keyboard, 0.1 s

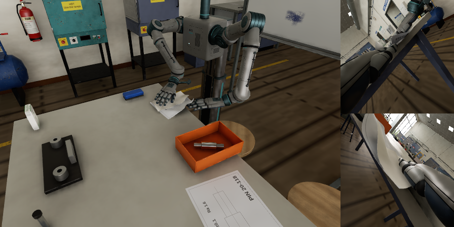R -24 661 990, -20 93 -32, -33 -37 -87, 25, tips 51 105 74, 27 141 92, 5 149 97, -18 142 92, -40 120 80. L 166 659 904, -42 91 1, 91 42 -3, 27, tips 55 -104 74, 27 -141 91, 4 -150 97, -18 -142 92, -39 -120 81. Camera 1492, -1 59 81, 100 2 0

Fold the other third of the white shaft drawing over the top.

R> x3 middle 0 -1 1 L> a5 r1 s5 e1
